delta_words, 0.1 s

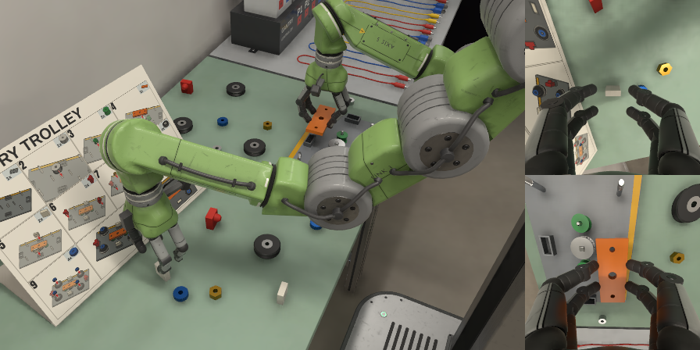R 146 714 946, -1 100 0, -93 -1 37, 37, tips 18 -26 146, 18 27 146, -18 26 146, -18 -27 146. L -184 714 541, 2 100 0, 70 -1 -72, 44, tips 18 30 147, 18 -30 147, -18 -30 146, -18 30 146. Base. Camera 785, 0 69 72, 100 0 0

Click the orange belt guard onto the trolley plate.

R right 28 down 4 near 42 cw 4 tipright 1 close 15t500508498i500488497m500489497r500511497 L left 16 down 4 near 16 tipleft 1 open 1t500499500i500500500m500500500r500500500 B500500500
